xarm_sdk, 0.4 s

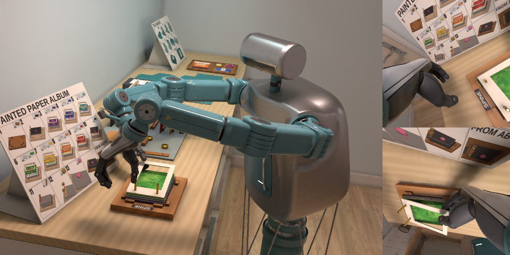R 598 69 79, -37 90 -21, 2 -22 -98, 13, tips 15 34 124, 21 60 126, 2 63 126. L 703 260 121, -19 6 -98, -93 30 20, 50, tips 15 -14 124, 21 -79 125, 4 -79 125. Base. Camera 933 1384 717, -32 -88 -35, -95 31 9
right.set_servo_cartesian([598.2, 68.9, 79.3, -102.2, 3.7, 21.7])
right.set_gripper_position(116)
right.move_thumb(15.5, 33.6, 124.0)
right.move_index(21.0, 60.5, 125.6)
right.move_middle(2.3, 62.9, 125.5)
left.set_servo_cartesian([702.8, 260.3, 121.2, 168.3, 0.0, -107.7])
left.set_gripper_position(444)
left.move_thumb(15.1, -14.2, 124.1)
left.move_index(21.0, -79.3, 125.2)
left.move_middle(4.4, -79.3, 125.1)
base.move(0.0, 0.0, 0.0)

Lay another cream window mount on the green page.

right.set_servo_cartesian([591.4, 56.8, 78.6, -102.1, 3.6, 21.7])
right.set_gripper_position(141)
right.move_thumb(15.5, 32.6, 124.0)
right.move_index(21.0, 61.5, 125.6)
right.move_middle(4.2, 62.7, 125.6)
left.set_servo_cartesian([703.2, 260.6, 120.8, 168.3, 0.0, -107.7])
left.set_gripper_position(443)
left.move_thumb(15.3, -14.0, 124.0)
left.move_index(21.0, -79.4, 125.1)
left.move_middle(4.4, -78.9, 125.1)
